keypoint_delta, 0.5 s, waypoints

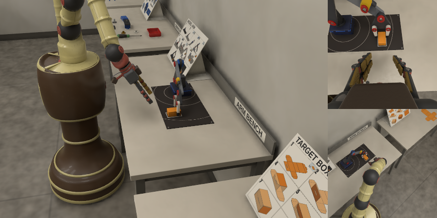R -78 775 1355, 51 86 10, 21 -1 -98, 70. Base. Camera 901, 0 53 85, 100 0 0

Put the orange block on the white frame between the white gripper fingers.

done
